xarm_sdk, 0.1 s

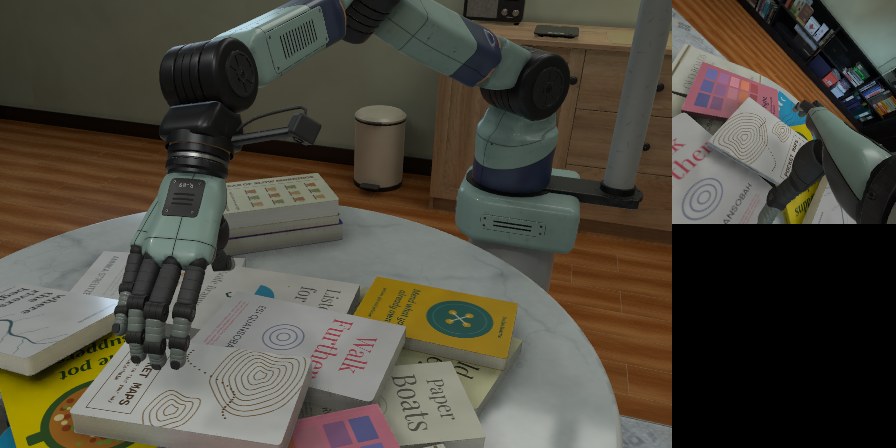R 253 739 144, -1 0 -100, -18 98 0, 96, tips 15 -36 106, 21 130 107, 4 131 108, -13 131 104, -31 124 85. Camera -39 1197 505, 29 -85 -44, -94 -33 1
arm.set_servo_cartesian([253.3, 738.8, 143.8, 180.0, -0.3, -169.5])
arm.set_gripper_position(850)
arm.move_thumb(14.6, -36.3, 106.3)
arm.move_index(21.3, 129.8, 107.1)
arm.move_middle(4.2, 130.6, 108.1)
arm.move_ring(-13.0, 131.0, 104.1)
arm.move_little(-30.6, 124.0, 84.7)

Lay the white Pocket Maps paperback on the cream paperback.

arm.set_servo_cartesian([246.6, 764.9, 128.8, 179.9, 0.2, -172.0])
arm.move_thumb(14.7, -36.5, 106.2)
arm.move_index(21.3, 130.0, 106.3)
arm.move_middle(4.3, 130.1, 108.2)
arm.move_ring(-12.9, 131.6, 103.9)
arm.move_little(-30.7, 124.4, 84.5)
